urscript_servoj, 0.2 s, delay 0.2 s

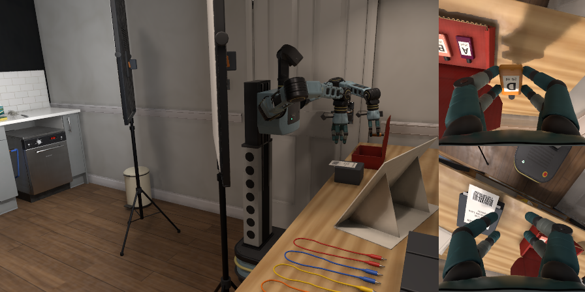R joints 124 42 -112 119 112 -80 -45, 390 -124 991, 0 0 -100, -42 91 0, 42, tips 19 -29 130, 19 29 131, -19 29 131, -19 -29 131. L joints 115 57 -115 104 -84 79 144, 498 270 952, 12 3 -99, -16 99 1, 32, tips 19 23 131, 19 -26 131, -19 -25 131, -19 24 131. Torso joints 654. Base. Camera 742 -1769 1392, -52 82 -25, 85 53 -4
servoj([2.1601, 0.7291, -1.9624, 2.0772, 1.9592, -1.3878, -0.7793]) # right
rq_move(159) # right
set_thumb([0.019, -0.029, 0.130]) # right
set_index([0.019, 0.029, 0.131]) # right
set_middle([-0.019, 0.029, 0.131]) # right
set_ring([-0.019, -0.029, 0.131]) # right
servoj([2.0009, 0.9960, -2.0052, 1.8183, -1.4695, 1.3831, 2.5050]) # left
rq_move(181) # left
set_thumb([0.019, 0.023, 0.131]) # left
set_index([0.019, -0.026, 0.131]) # left
set_middle([-0.019, -0.025, 0.131]) # left
set_ring([-0.019, 0.024, 0.131]) # left
set_torso([0.654])
set_base([0.000, 0.000, 0.0000])

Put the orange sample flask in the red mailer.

servoj([2.1584, 0.7295, -1.9641, 2.0792, 1.9563, -1.3847, -0.7780]) # right
set_thumb([0.019, -0.030, 0.130]) # right
servoj([1.9891, 0.8400, -1.9827, 1.8674, -1.4376, 1.3384, 2.5869]) # left
rq_move(215) # left
set_thumb([0.019, 0.010, 0.127]) # left
set_index([0.019, -0.006, 0.124]) # left
set_middle([-0.019, -0.005, 0.124]) # left
set_ring([-0.019, 0.005, 0.125]) # left
set_torso([0.655])
set_base([0.000, 0.000, 0.0002])
